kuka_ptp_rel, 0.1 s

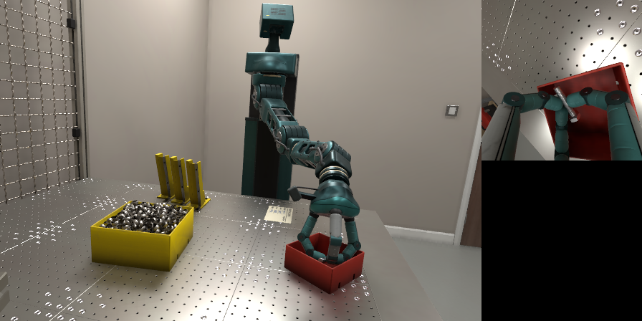R joints -23 62 35 -35 -36 -141, 781 233 35, 45 1 -89, -89 -2 -45, 6, tips 0 -8 135, 15 8 136, -8 5 135. Torso joints 512. Camera 1336 166 328, -96 -20 -19, -21 98 6

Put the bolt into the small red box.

GRIP(10.0)
SET_thumb({thumb_x 0.0, thumb_y -4.6, thumb_z 1.0})
SET_index({index_x 2.5, index_y 1.5, index_z 1.5})
SET_middle({middle_x -3.5, middle_y 2.5, middle_z 1.5})
